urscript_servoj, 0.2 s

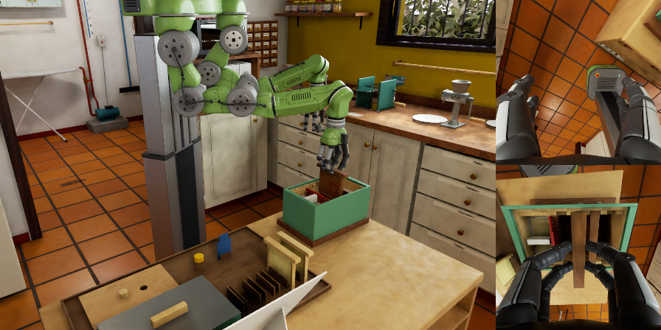R joints -19 9 69 22 43 -124 4, 560 -36 218, 0 0 -100, 53 85 0, 15, tips 18 -14 146, 18 17 146, -18 16 146, -18 -15 146. L joints 27 -40 96 55 59 -146 122, 395 355 256, 0 0 -100, 0 -100 0, 126, tips 18 74 147, 18 -74 147, -18 -74 147, -18 74 147. Torso joints 834. Base. Camera 787 -1255 725, -38 85 -38, 92 40 -1
servoj([-0.3256, 0.1607, 1.1969, 0.3848, 0.7590, -2.1723, 0.0671]) # right
rq_move(225) # right
set_thumb([0.018, -0.014, 0.146]) # right
set_index([0.018, 0.017, 0.146]) # right
set_middle([-0.018, 0.016, 0.146]) # right
set_ring([-0.018, -0.015, 0.146]) # right
servoj([0.4646, -0.6914, 1.6758, 0.9683, 1.0226, -2.5487, 2.1282]) # left
rq_move(0) # left
set_thumb([0.018, 0.074, 0.147]) # left
set_index([0.018, -0.074, 0.147]) # left
set_middle([-0.018, -0.074, 0.147]) # left
set_ring([-0.018, 0.074, 0.147]) # left
set_torso([0.834])
set_base([0.000, 0.000, 0.0000])

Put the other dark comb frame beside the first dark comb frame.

servoj([-0.3255, 0.1489, 1.1301, 0.4147, 0.7098, -2.0884, 0.0173]) # right
rq_move(254) # right
set_thumb([0.018, -0.005, 0.143]) # right
set_index([0.018, 0.002, 0.141]) # right
set_middle([-0.018, 0.001, 0.140]) # right
set_ring([-0.018, -0.002, 0.140]) # right
set_base([0.000, 0.000, 0.0003])
